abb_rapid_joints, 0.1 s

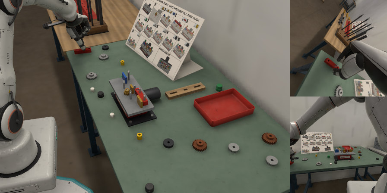R joints -67 25 96 3 22 -43, 323 652 50, 28 1 -96, -3 100 0, 19, tips 22 38 177, 22 95 178, 9 62 106, -14 57 94, -30 55 84. Torso joints 392. Base. Camera 358 -676 755, 17 75 -64, 98 -22 0
MoveAbsJ [-67.2,25.2,95.7,2.9,22.4,-42.7], vmax, fine, tool0;
g_MoveTo 18.9;
Set_thumb [21.5,38.1,176.7];
Set_index [21.6,94.8,178.1];
Set_middle [9.1,61.8,105.7];
Set_ring [-14.2,56.9,94.1];
Set_little [-30.4,55.4,84.4];
Set_torso [392.1];
Set_base [0.0,0.0,0.0];

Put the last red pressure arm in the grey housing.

MoveAbsJ [-67.3,26.0,96.0,3.4,21.2,-42.5], vmax, fine, tool0;
g_MoveTo 19.0;
Set_thumb [20.8,37.8,176.7];
Set_index [20.8,94.7,178.1];
Set_middle [9.0,61.6,105.6];
Set_ring [-14.2,57.0,93.8];
Set_little [-30.1,55.6,83.8];
Set_base [-0.1,0.1,0.0];
